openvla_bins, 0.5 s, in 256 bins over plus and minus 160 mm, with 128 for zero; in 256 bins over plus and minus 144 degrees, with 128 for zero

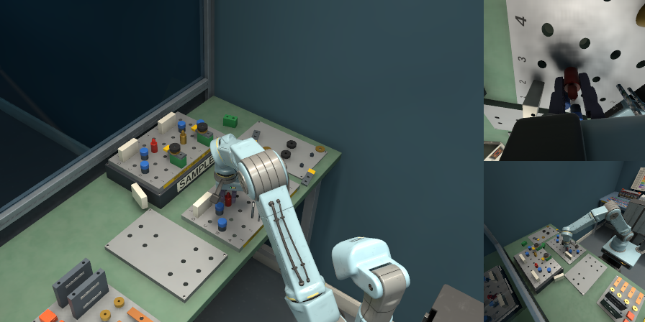R -53 115 1642, -4 75 66, 100 9 -4, 21. Base. Camera 2070, 4 -75 -66

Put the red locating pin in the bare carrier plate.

128 125 125 128 128 128 128 128 128 128
